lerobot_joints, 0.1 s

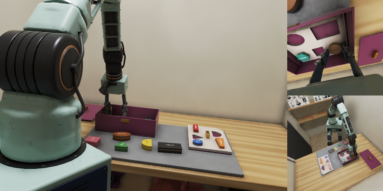R joints -29 46 8 94 -18 21 17, 551 354 53, 29 18 -94, -53 85 0, 50. Torso joints 380. Camera -179 -395 397, 75 62 -24, 65 -76 7
{"j1.pos": -29.0, "j2.pos": 46.2, "j3.pos": 7.9, "j4.pos": 93.8, "j5.pos": -17.8, "j6.pos": 21.2, "j7.pos": 17.1, "grip.pos": 37, "t1.pos": 379.7}

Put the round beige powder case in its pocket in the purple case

{"j1.pos": -29.0, "j2.pos": 46.3, "j3.pos": 7.8, "j4.pos": 93.8, "j5.pos": -17.8, "j6.pos": 21.1, "j7.pos": 17.1, "grip.pos": 47, "t1.pos": 379.6}
